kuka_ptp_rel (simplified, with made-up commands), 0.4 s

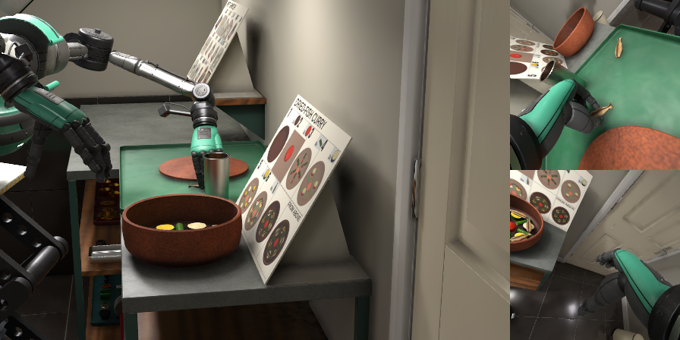R joints 73 128 -51 136 103 -55 17, 340 -400 247, 1 0 -100, 100 0 1, 96, tips 15 -12 123, 21 106 124, 4 106 125, -13 107 122, -28 104 102. L joints 88 80 -100 99 125 -57 -83, 433 321 19, 6 -2 -100, -12 99 -2, 8, tips 14 -28 125, 16 -57 125, 6 -44 70, -10 -40 61, -21 -40 55. Torso joints 239. Base. Camera 736 -1566 582, -9 96 -27, 100 9 0

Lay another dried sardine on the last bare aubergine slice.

R: PTP_REL {A1 0.14, A2 0.18, A3 -0.12, A4 0.06, A5 0.12, A6 0.05, A7 -0.16}
L: PTP_REL {A1 0.95, A2 0.79, A3 0.97, A4 0.94, A5 -0.45, A6 -1.42, A7 1.40}
L: GRIP(0.0)
L: SET_middle({middle_x 0.1, middle_y -0.3, middle_z -3.0})
L: SET_ring({ring_x 0.1, ring_y -0.9, ring_z -3.1})
L: SET_little({little_x -0.8, little_y -0.9, little_z -2.5})
